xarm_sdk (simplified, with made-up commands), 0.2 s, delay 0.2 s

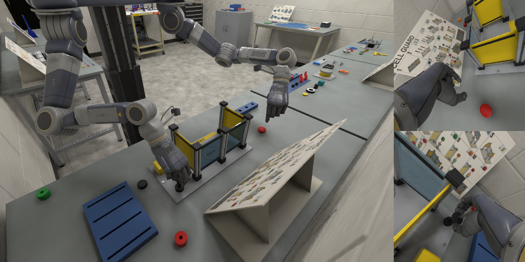R 549 -113 82, 0 1 -100, 99 14 0, 28, tips 12 25 124, 24 67 125, 7 68 125, -10 42 56, -22 41 51. L 576 334 134, 0 0 -100, -50 86 0, 17, tips 15 -25 124, 15 -69 125, 6 -44 74, -10 -40 66, -21 -39 60. Base. Camera 875 -306 568, -60 50 -63, 64 77 0
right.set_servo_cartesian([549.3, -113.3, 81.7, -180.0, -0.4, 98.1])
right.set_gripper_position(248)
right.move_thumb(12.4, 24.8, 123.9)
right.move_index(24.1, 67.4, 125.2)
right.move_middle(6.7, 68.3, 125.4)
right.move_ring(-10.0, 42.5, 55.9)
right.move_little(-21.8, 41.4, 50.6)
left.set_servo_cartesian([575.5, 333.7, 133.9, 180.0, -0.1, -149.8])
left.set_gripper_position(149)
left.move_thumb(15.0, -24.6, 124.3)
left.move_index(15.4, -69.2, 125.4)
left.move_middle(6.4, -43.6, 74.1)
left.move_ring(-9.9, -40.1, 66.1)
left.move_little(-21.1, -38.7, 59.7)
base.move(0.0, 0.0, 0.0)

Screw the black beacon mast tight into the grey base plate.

right.set_servo_cartesian([549.4, -114.5, 82.7, -180.0, -0.1, 88.5])
right.set_gripper_position(118)
right.move_thumb(19.9, 46.8, 118.0)
right.move_index(22.2, 57.2, 122.3)
right.move_middle(5.8, 56.9, 121.1)
right.move_ring(-10.1, 42.8, 55.8)
right.move_little(-21.1, 40.6, 51.1)
left.set_servo_cartesian([575.6, 333.8, 133.7, 180.0, -0.1, -149.8])
left.set_gripper_position(143)
left.move_thumb(14.8, -24.7, 124.3)
left.move_index(16.0, -69.0, 125.3)
left.move_middle(6.3, -43.7, 74.3)
left.move_ring(-9.9, -40.1, 66.0)
left.move_little(-20.9, -38.6, 59.8)
